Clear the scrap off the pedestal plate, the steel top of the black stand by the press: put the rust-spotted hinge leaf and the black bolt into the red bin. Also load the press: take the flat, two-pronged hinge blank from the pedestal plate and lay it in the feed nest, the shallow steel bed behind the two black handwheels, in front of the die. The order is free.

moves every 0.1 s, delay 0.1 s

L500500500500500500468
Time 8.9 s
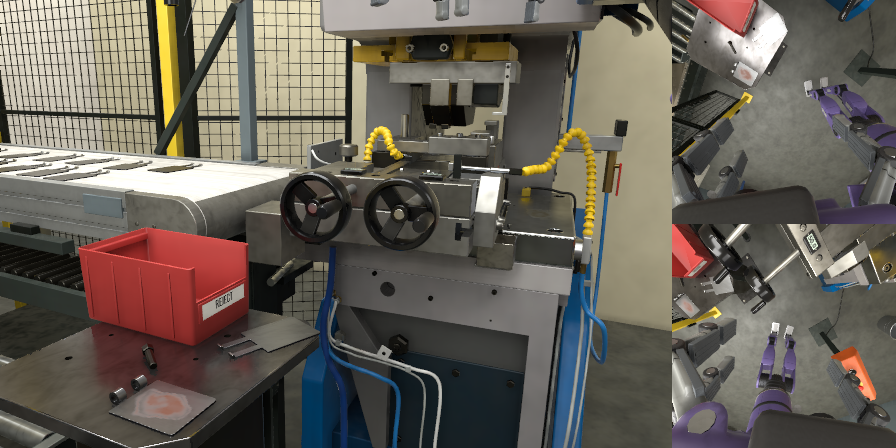C514 R554472466501600501594499533128e638415448 L490478394499600501595501532128e492428311

R494503500 L496507500500498500500
R485508499 L490519500500496500500
R475515499 L483531500500493500500
R467520499 L477540501500490500500
R464523499 L476544502500489500500
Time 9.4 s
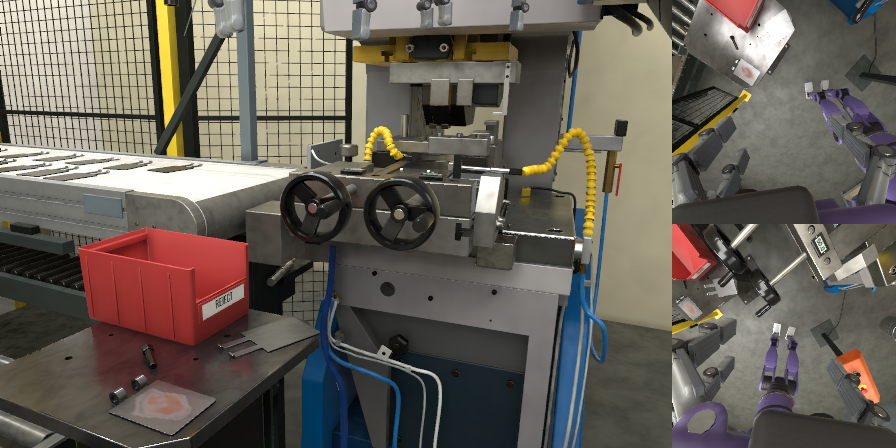C514 R544478465501600500594499533128e628419449 L483491394499600500591501541108e492428311

R464524498 L477546502501489500500
R464526498e465515496 L477547505501489501500
R464522497e465513492 L477547505500489501500
R464520496 L477548503500489501500
R464521496 L477549501501488501500
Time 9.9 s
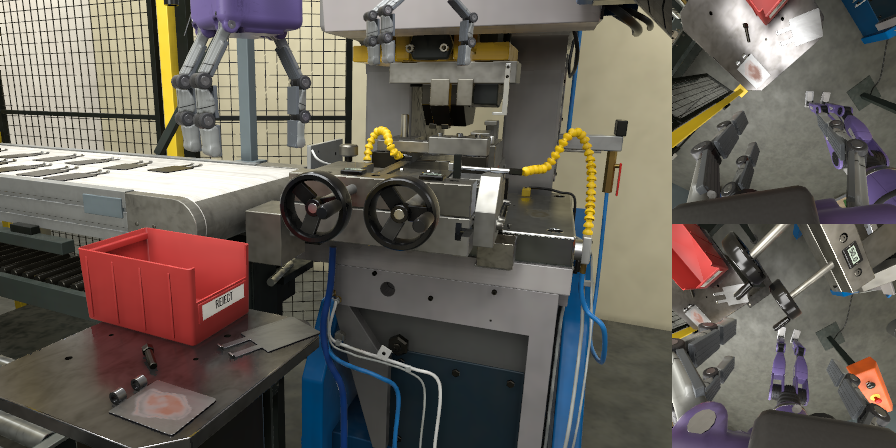C514 R524490464502600500594498533128e608428446 L471517395499600500580501560096e486433316

R464523496 L478548501501488501500
R464523497 L477547502501489501500
R468520497 L477546502500489501500
R474516497 L477546502500489500500
R483510498 L478546502501488500500
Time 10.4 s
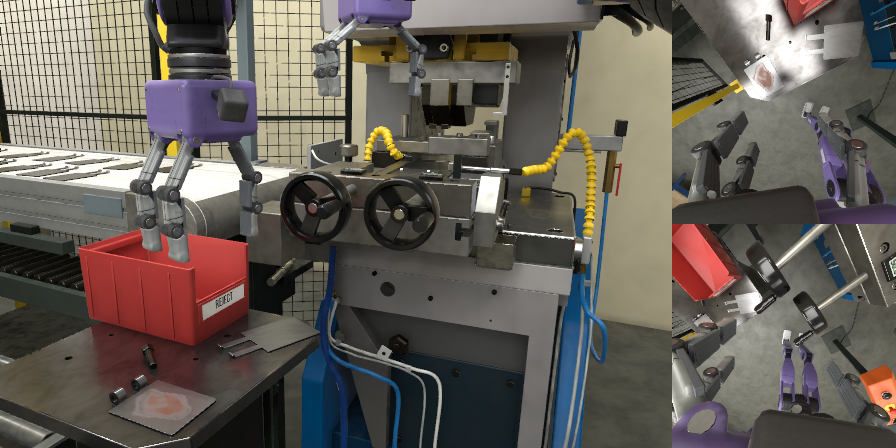C514 R506501462502600500594498533128e589442438 L459543395500600499566501575096e477446322

L478546503501488501500
L477546503500489501500
L477545502500489501500
L479540502500490501500
R499500500 L483533501500492501500
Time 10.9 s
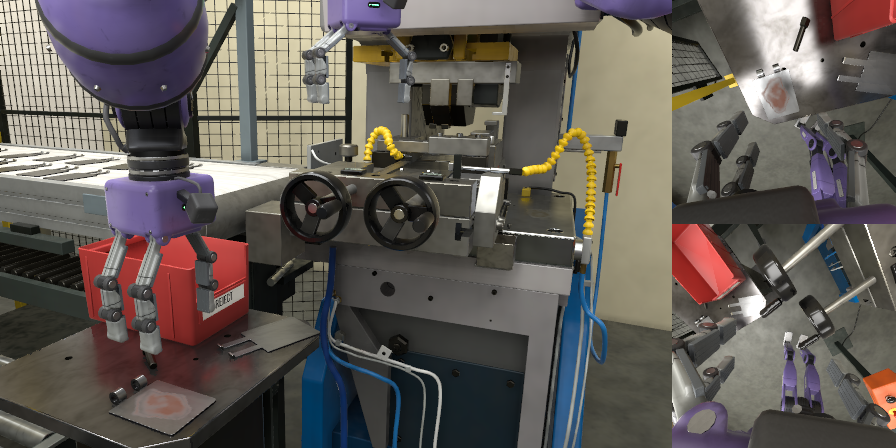C514 R505503462501600501594499533128e587443437 L447567396500600499549501587096e471465328

L490521500501495501500
L496508500
hold
L500499501500500501500
hold
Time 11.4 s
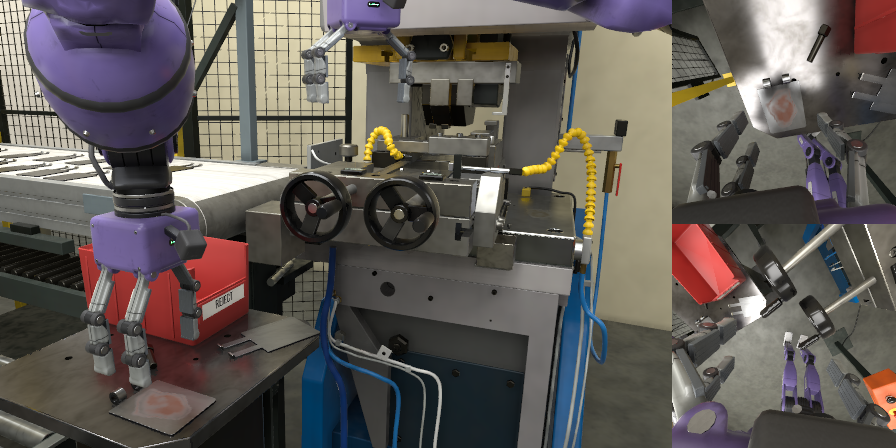C514 R505502461501600501594499533128e587443437 L444573396499600500545501590096e470469329

hold
L500500500
L500502500
L500510500
L499519501
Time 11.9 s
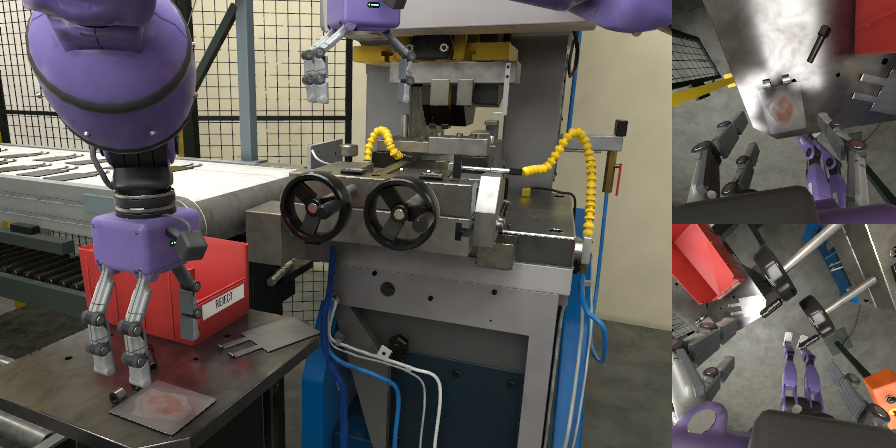C514 R505502461501600501594499533128e587443437 L444575396499600500545501589096e470470329

L498526501
L498528500
L499524500
L500518500
L500511500
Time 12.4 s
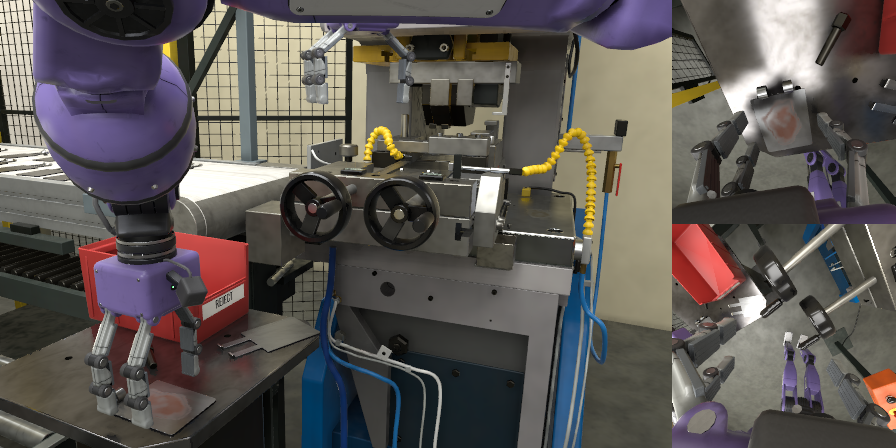C514 R505502461501600501594499533128e587443437 L443588396499600500545501590096e469479332

L501507500
hold
hold
hold
L500500501500500500473
hold
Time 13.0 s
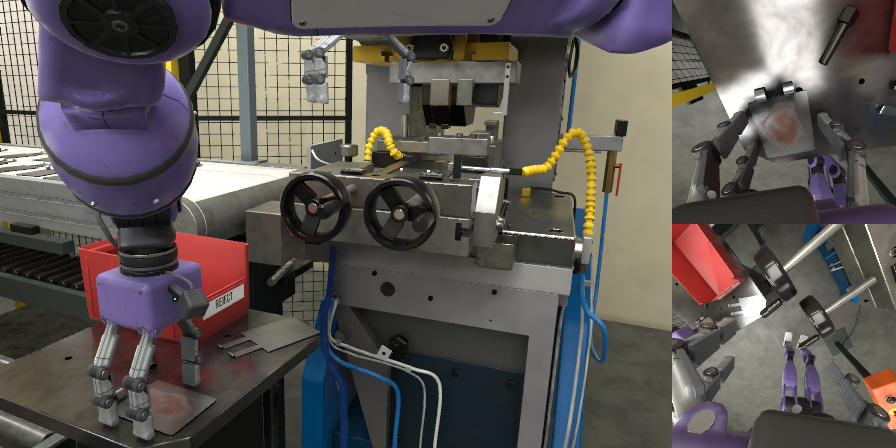C514 R505502461501600501594499533128e587443437 L444589396499600500545501590096e469481332

hold
hold
hold
L500501500
hold
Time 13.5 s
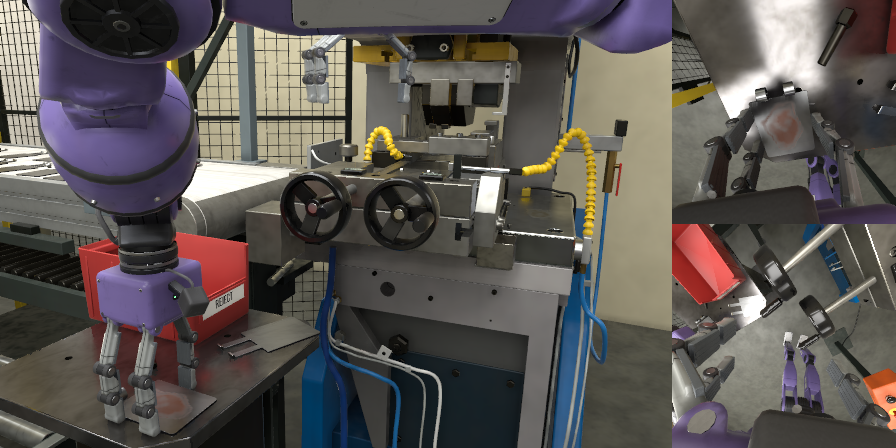C514 R505502461501600501594499533128e587443437 L443589396499600500545501590080e469481332

hold
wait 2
L499494502
L499485506
L498472513
L498463518
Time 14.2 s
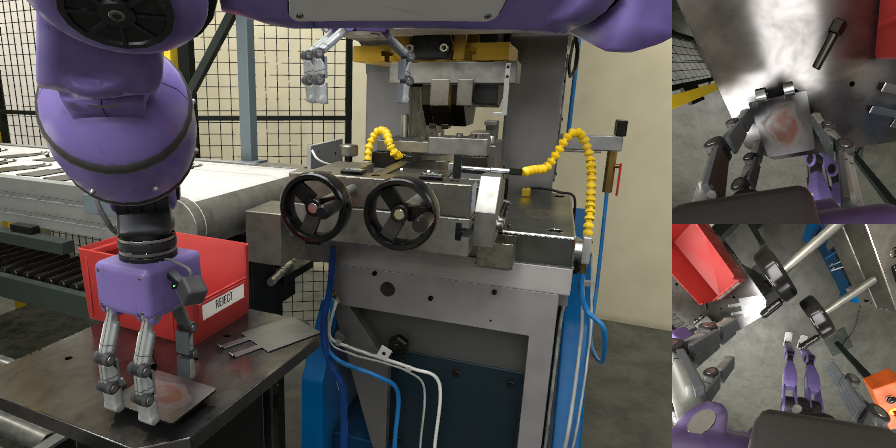C514 R504502461501600501594499533128e587443437 L443583399499600500545501590080e469478332

L497456522
L495454524e499488511
L495454525e499489513
L496455526
L495459529
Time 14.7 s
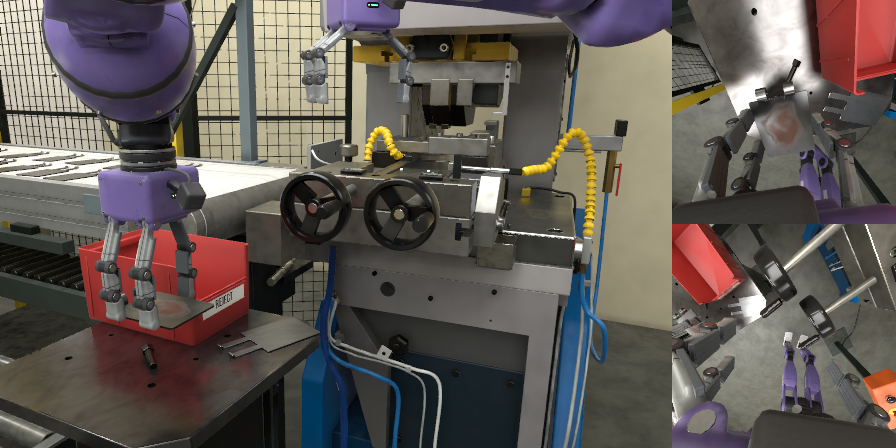C514 R504503461501600501594499533128e587443437 L440558412499600500544501590080e469472338

L495466533
L493479539
L491492544
L491502549
L491506552
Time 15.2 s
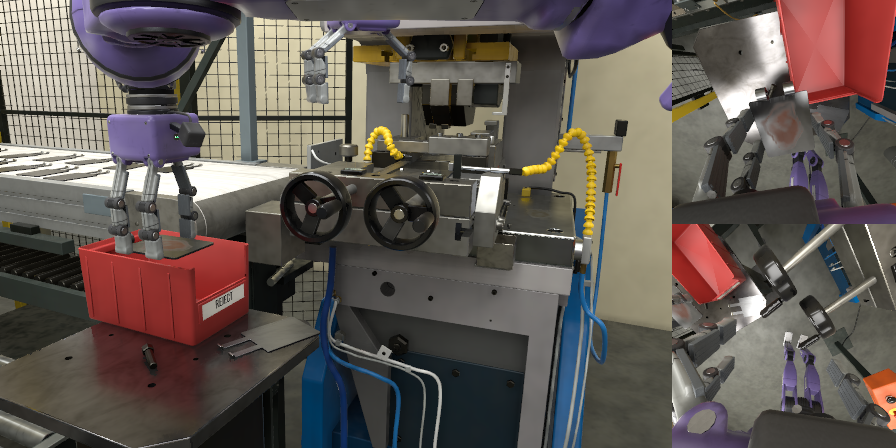C514 R504503461501600501594499533128e587443437 L436548434500600500545500589080e469481359

L491506552
L490504550
L492503542
L494503532
L496502518
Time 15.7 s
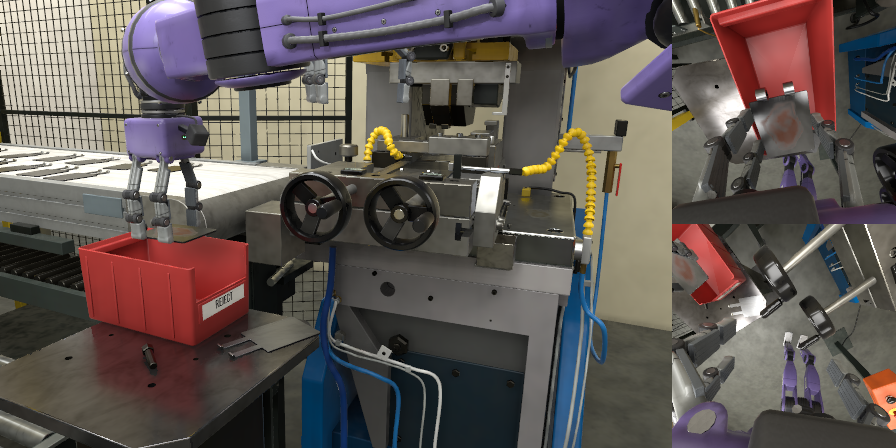C514 R505503462501600501594499533128e587443437 L432551459500600500545500590080e480486391

hold
hold
hold
L500500500500499500500
hold
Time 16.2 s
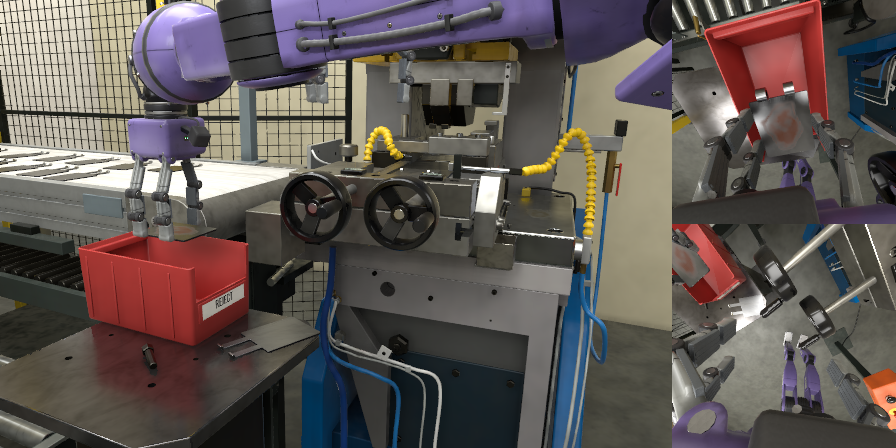C514 R504502461501600501594499533128e587443437 L431551460499600500544501590080e482486393

R500498500 L500502501
R500497500e502495504 L499509500499500500500e496504501
R500498499e504495511 L499516499e489511496
Re505499517 L500519499e483518491
Re505499515 L499514501500500500500e482516489
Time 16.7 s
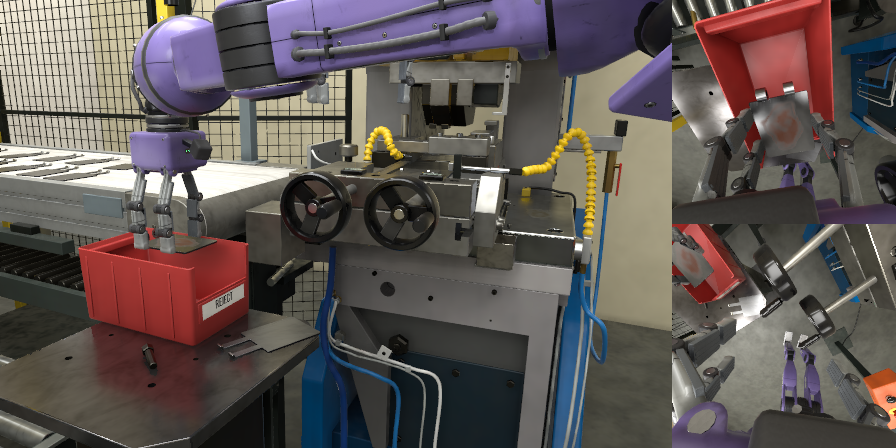C514 R505503462501600501594499533128e588443441 L431558460499600498544502590080e478491392

R500497500e503503513 L500512500e484515491
R501499499e502505511 L501510500e486515491
Re502505508 L500505501502500500500e490511492
R500500500e500505505 Le494506495
L499496501501500500500
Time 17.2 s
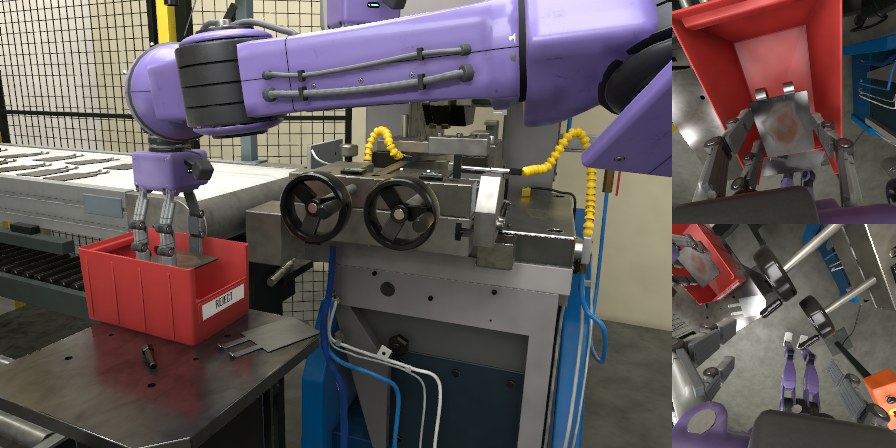C514 R504502462501600501594499533128e590445446 L431563460498600499544501590080e471497387

hold
R500500500
hold
hold
L500509499
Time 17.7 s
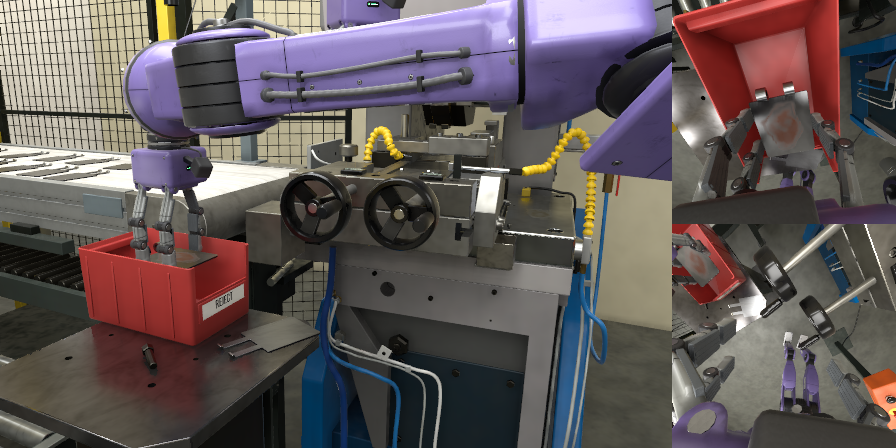C514 R504502462501600501594499533128e589445446 L431562460499600500544501590080e471497387

L501518499
L501528499
L501532499
L501533498
L500530499501500500500
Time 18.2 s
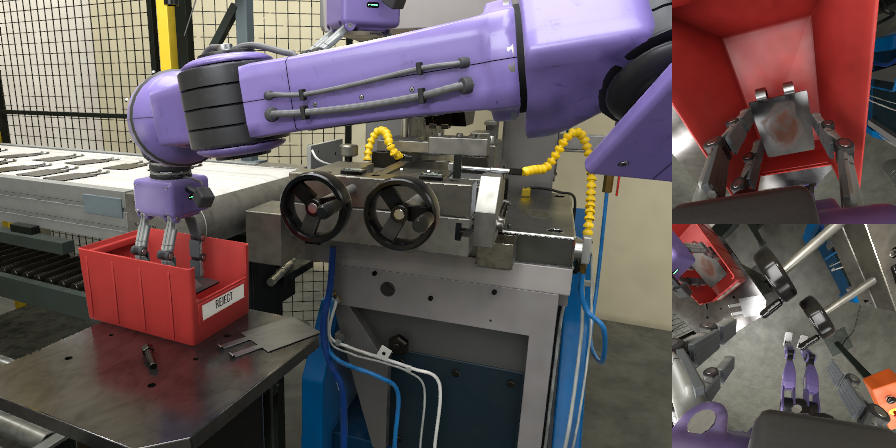C514 R504503462501600501594499533128e589445446 L432577460499600499544501590080e473505388

L500525499
L500519500
L500514500
L500510500500500500514
L501505500500500500507
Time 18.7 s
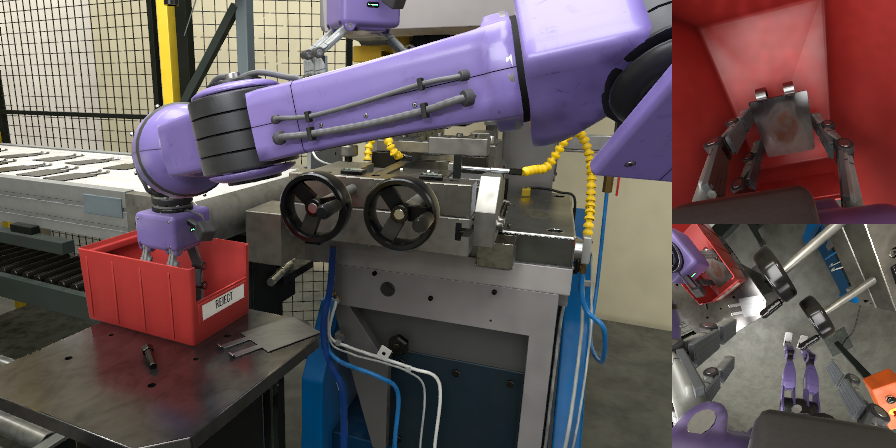C514 R504502462501600501594499533128e589445446 L431588460499600500544500590080e475510390

hold
L500500499
hold
hold
hold
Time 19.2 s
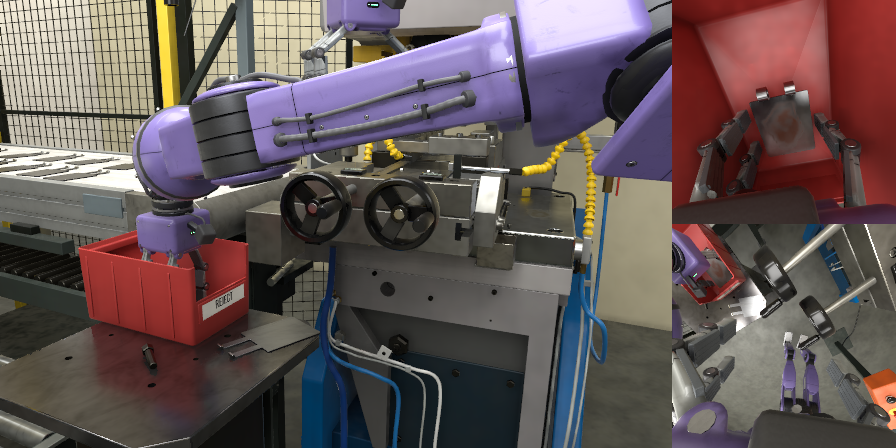C514 R504502462501600501594499533128e589445446 L431588459499600500544500590087e474510389

hold
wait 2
Re501504503
Re501512508
Re501518511
Re500521511 L500500501
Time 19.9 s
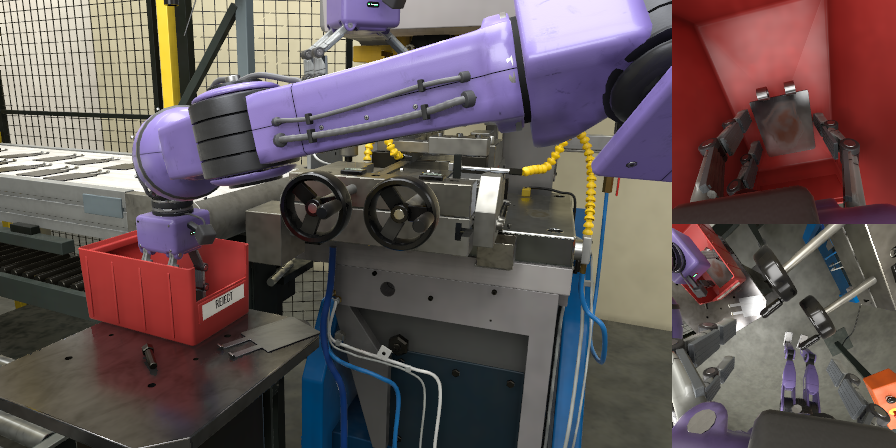C514 R504502462501600501594499533128e590449449 L431588459499600500544500590087e474510389

Re499522510
Re497522508
Re496522506
Re495522504
Re494523503
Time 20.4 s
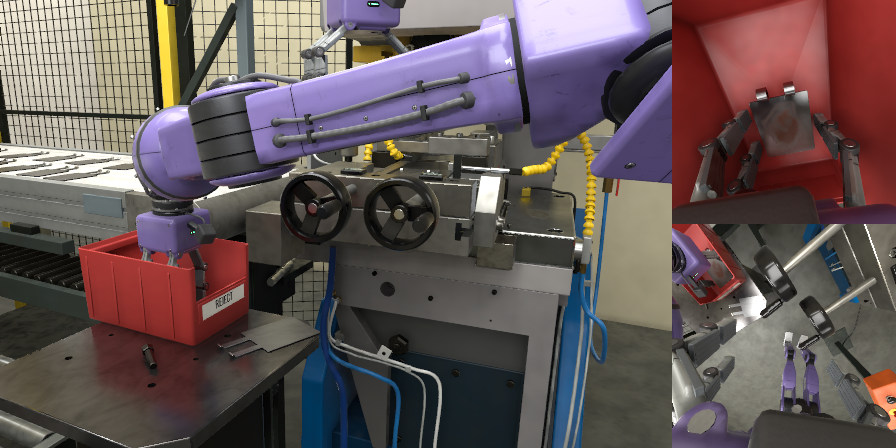C514 R504502462501600501594499533128e588462454 L431588460499600500544500590087e474510389

Re494522501
Re493522499
Re493518498
hold
hold
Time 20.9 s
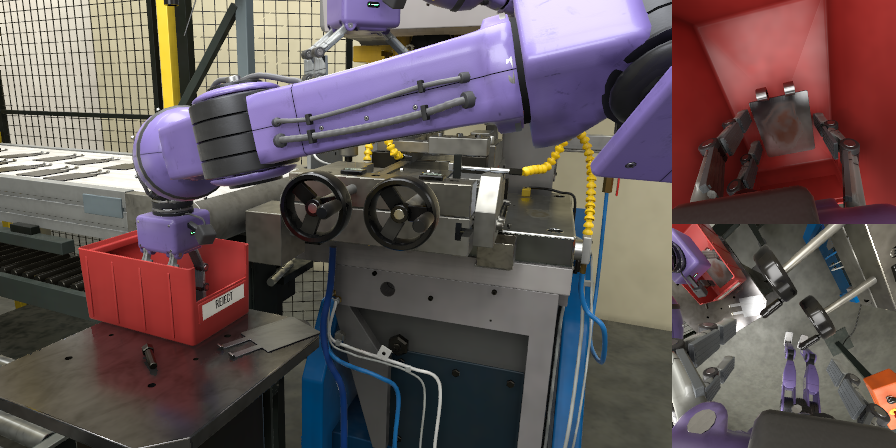C514 R505503462501600500594499533128e585471454 L432588459499600500544500590087e474510390

hold
hold
hold
R510503500500500503500 L500488501
R521506500499500507500e538511532 L500474501
R534510501498500511500e557509541 L501461502e494479495
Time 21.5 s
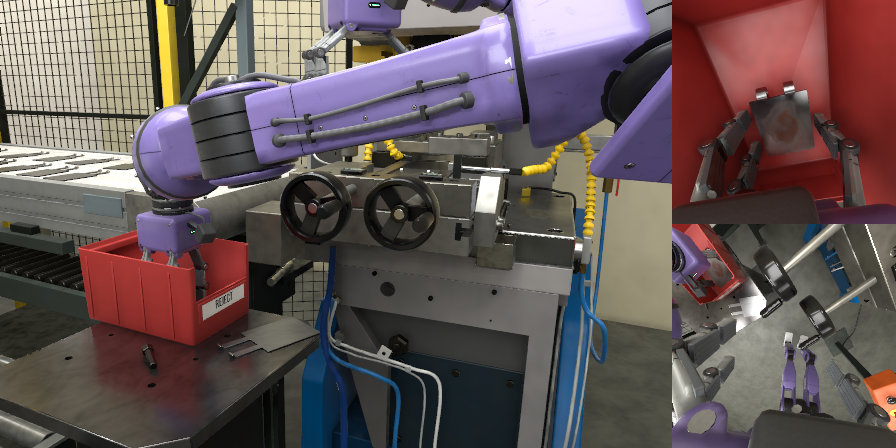C514 R507503461498600501594502533128e593474460 L431584460499600500544500590087e473507388

R543514500497500512500e568508540 L501455501e494476496
R544520497496499511500e567516533 L500451500e495476495
R542524495495499509500 L500452498e496478495
R541526495494500506500 L499454496500502500500e495479495
R543528495494500505500 L500460492500504500460e495481491
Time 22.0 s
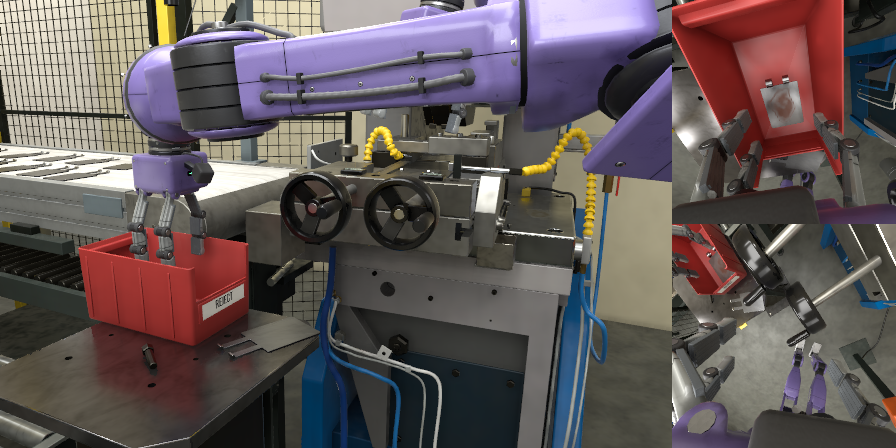C514 R529513460478597496592522533128e627484477 L431559460498600500544500590087e470495385

R544530494495500504500 L500474481499507500460e493486480
R544529493495500504500 L498486470500511500460e490488468
R543528492495500504500 L497500460500514499460
R543525493495500505500 L496505455500516499460
R542526494495500504500 L497508453500518499477
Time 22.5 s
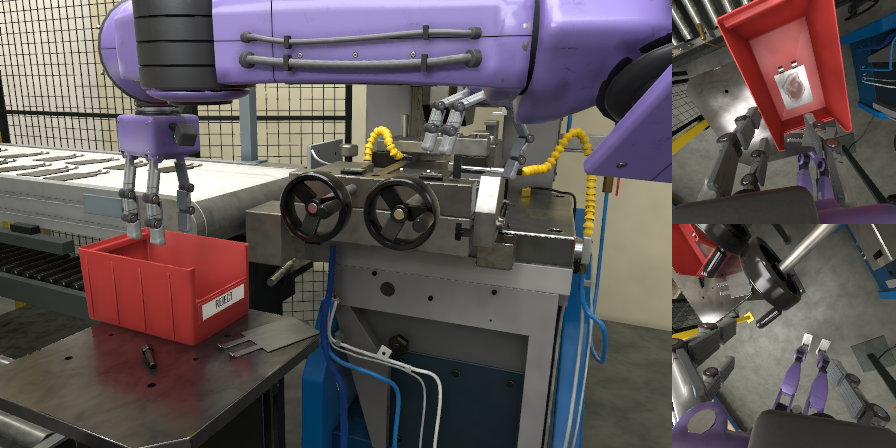C514 R553528457469594488589534531128e657500478 L430550445498600500561501579047e466488366

R540527494496500504500 L499508455500518499500
R533523495496500503500 L500513461499517500500
R525518497497500502500 L500522469499515500500
R513510499 L499534481500513499500
L499541491500512499500
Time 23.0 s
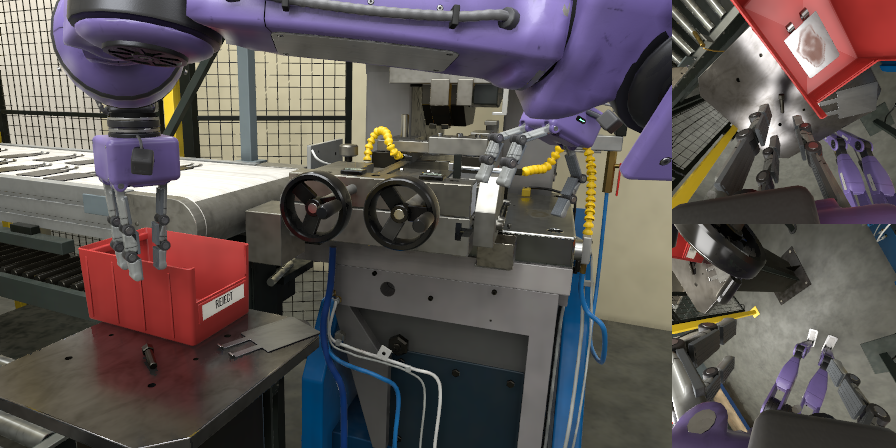C514 R571539455462591483586542528128e678509472 L430558424498600501583501556028e466482349

L500538497500510499500
L500529500500507500500
L500516500
hold
L500499500500500500500
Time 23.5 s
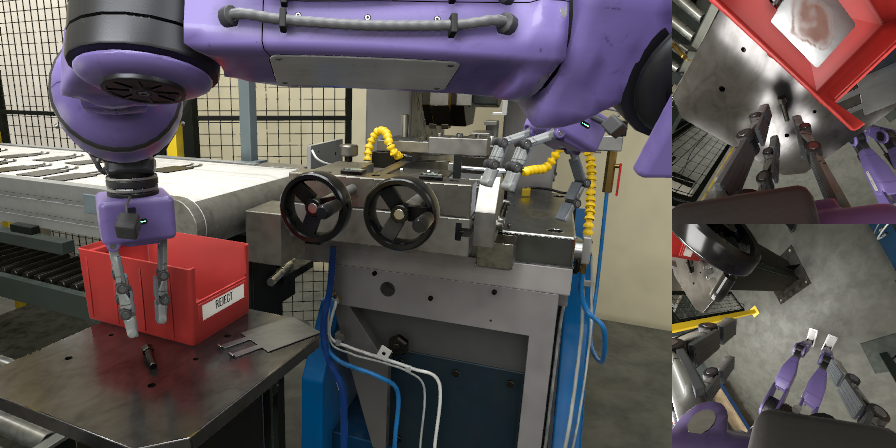C514 R571540455462591482587541528128e678508472 L430574423499600501589501545028e465488350

hold
L500502500
L499509500
L499517500500499500500e500505504
L500523500
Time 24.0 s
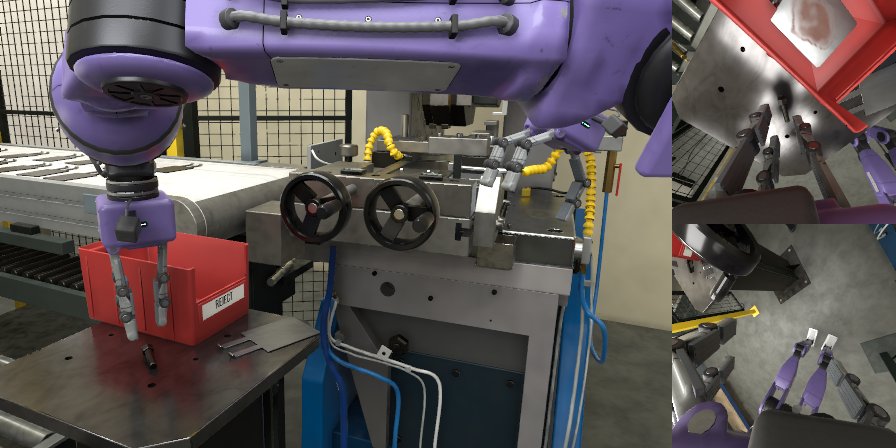C514 R571540455462591482587541528128e678508472 L430576423499600501589500545028e465489351

L500524500500499500500
L500522498
L499515499
L499509499500500501500
L500506500
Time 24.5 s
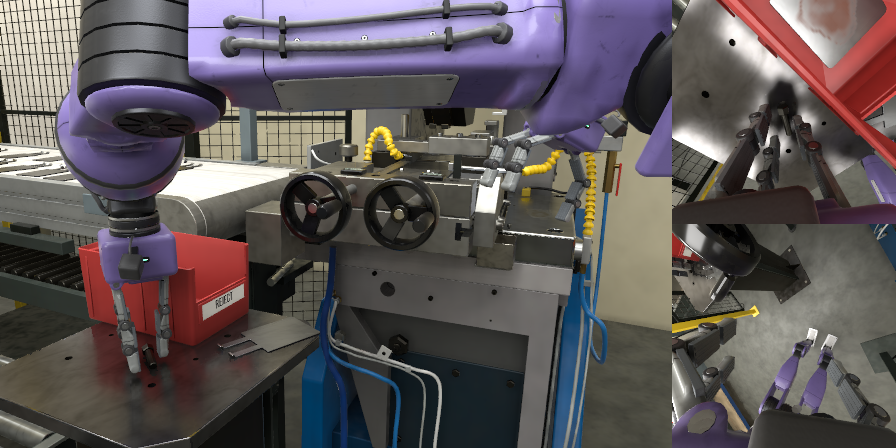C514 R571540455462591482587541528128e678508472 L429587423499600501589500546028e465494353

L500503500
hold
hold
hold
L500500500500500500472
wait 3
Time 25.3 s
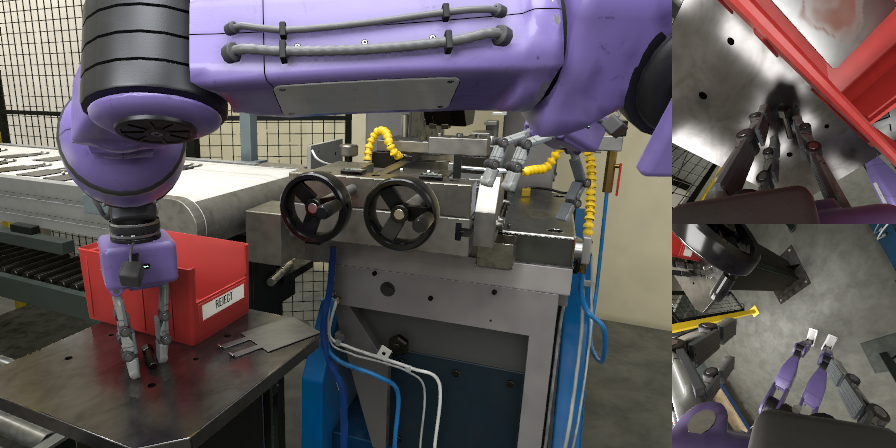C514 R571540455462591482587541528128e678508472 L429588423499600501589501546028e465495353

hold
hold
hold
hold
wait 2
L500492501500499500500
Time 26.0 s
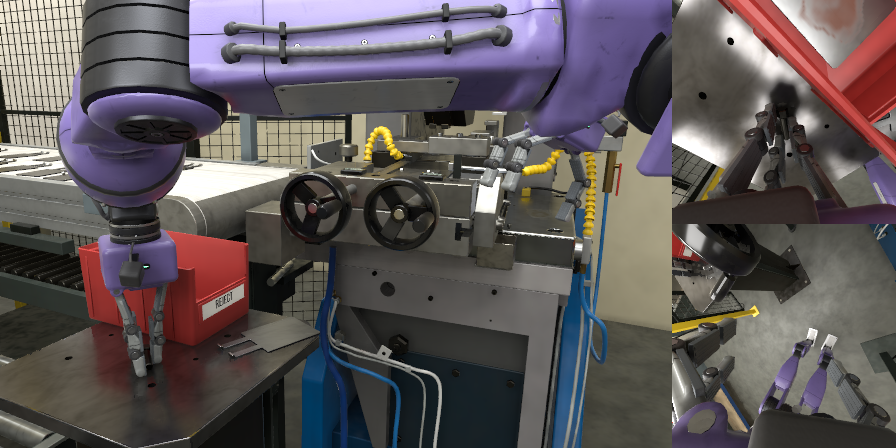C514 R571540455462591482587541528128e678508472 L429588423499600501589501546012e465495353

L500483502500497500500
L499469504500494500500
L500458506500491500500
L500450507500488500500
L501449508500486499500
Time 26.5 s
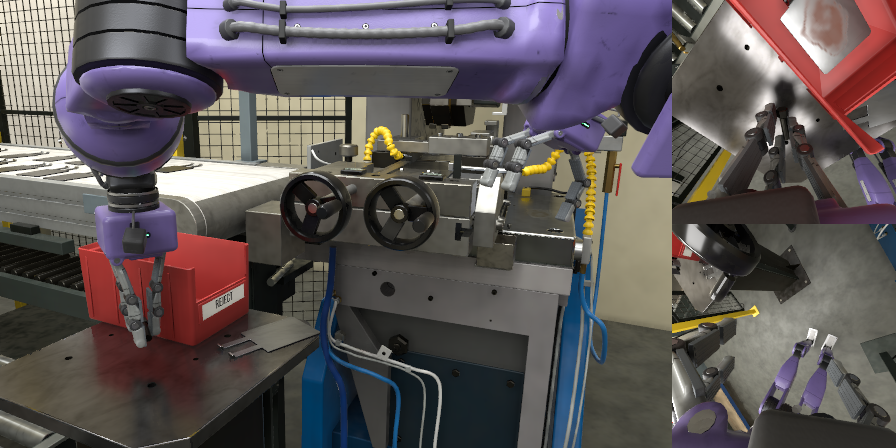C514 R571540455462591482587541528128e678508472 L429573425498600501583501556012e465486352

L501451509500486499500
L501455512499486500500
L502466518499485500500
L503478526500484500500
L504493534500483500500
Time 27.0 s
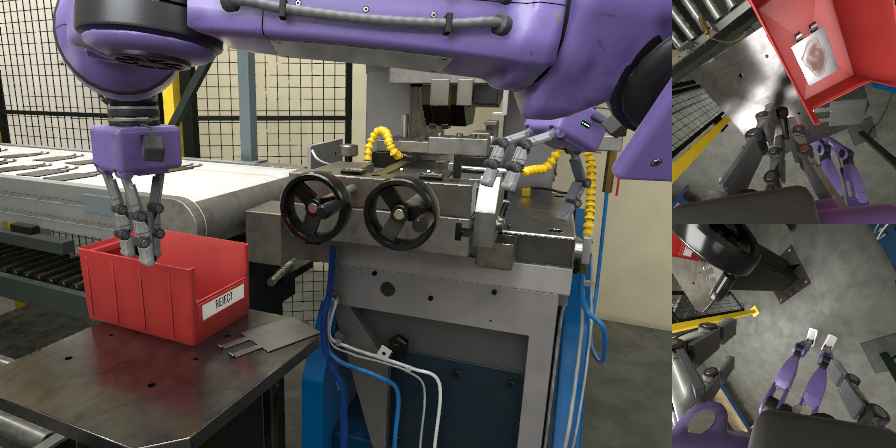C514 R571540455462591482587541528128e678508472 L430549432499600500564501577012e465484358

L504502540500482500500
L505507543500482500500e505515543
L506507543500483501500
L505505536500486501500
L502504527501490501500
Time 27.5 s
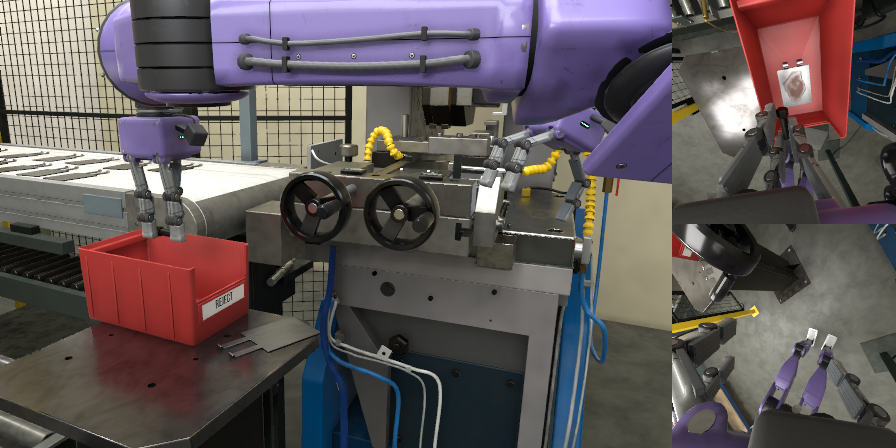C514 R571540455462591482587541528128e678508472 L433550453500600499536501593012e469492380

L500503514501494501500
L500501504
hold
hold
hold
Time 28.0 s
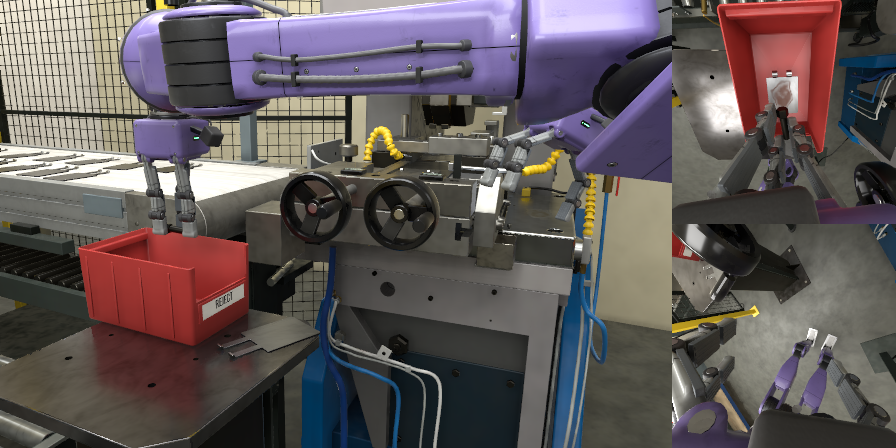C514 R571540455462591482587541528128e678508472 L434551459499600499528501596012e470492384

L500501500
hold
L499501500
hold
hold
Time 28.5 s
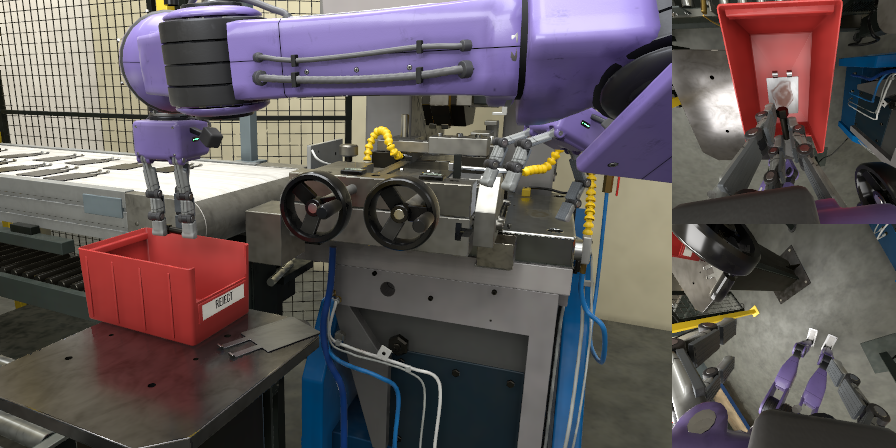C514 R571540455462591482587541528128e678508472 L433551459499600499529501596012e470493384

hold
L501511500
L501524500500501500500
L500537501
L500543501
L501546500
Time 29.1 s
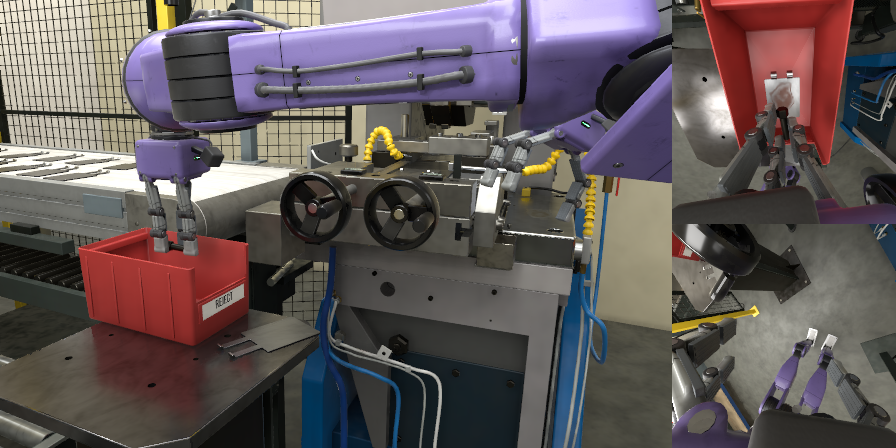C514 R571540455462591482587541528128e678508472 L434564459499600499529501596012e471500385

L500544500
L499537499e504514503
L500529499
L500519499
L500513499500500500516
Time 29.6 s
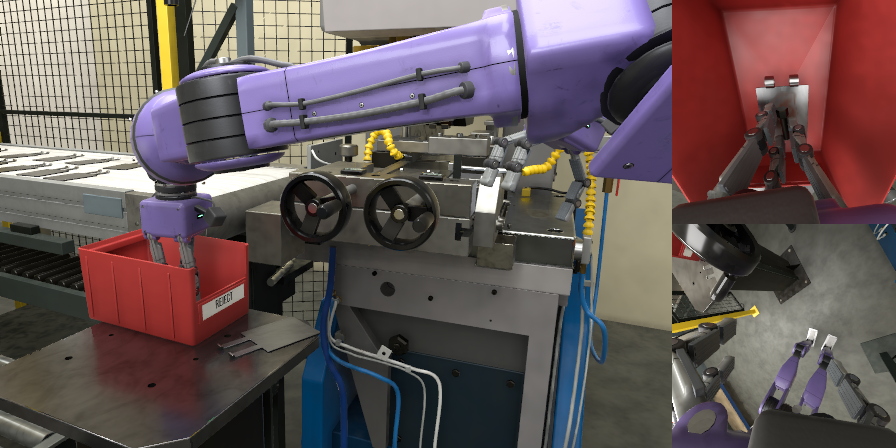C514 R571540455462591482587541528128e678508472 L434584459499600499529501596012e473508387

hold
hold
L500500500
hold
hold
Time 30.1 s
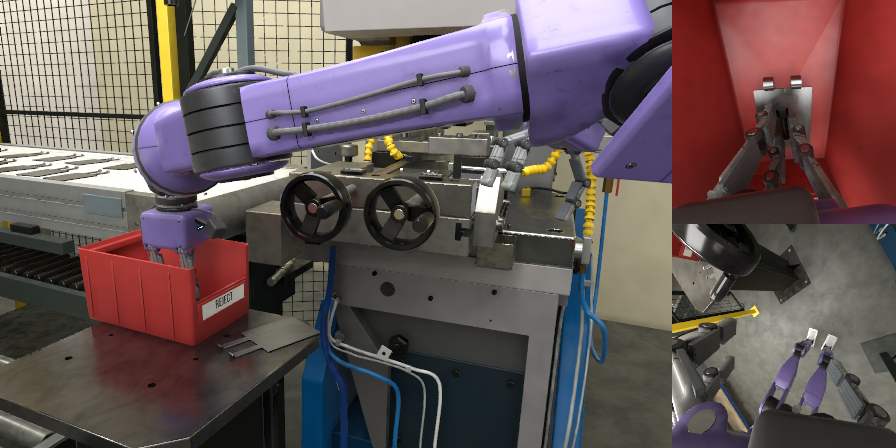C514 R571540455462591482587541528128e678508472 L433586458499600499529501596023e473508387

hold
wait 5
L500499501
hold
L501499500
hold
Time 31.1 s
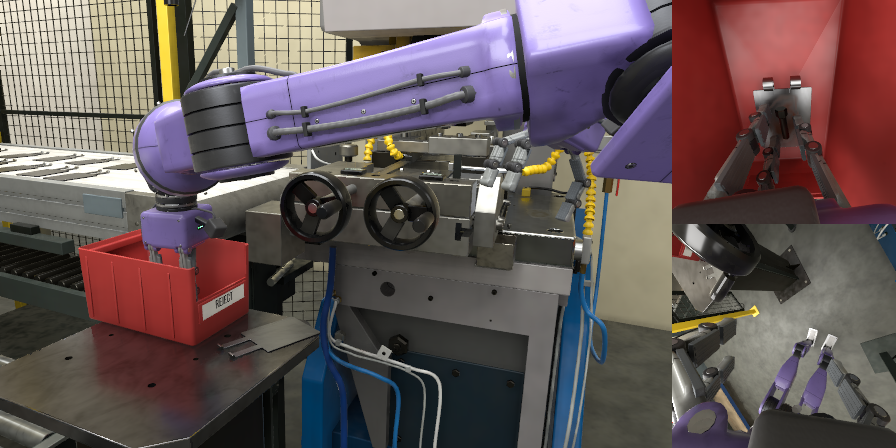C514 R571540455462591482587541528128e678508472 L434586459499600499529501596028e473508387

hold
L499487500
L499473501
L499459501
L500454500
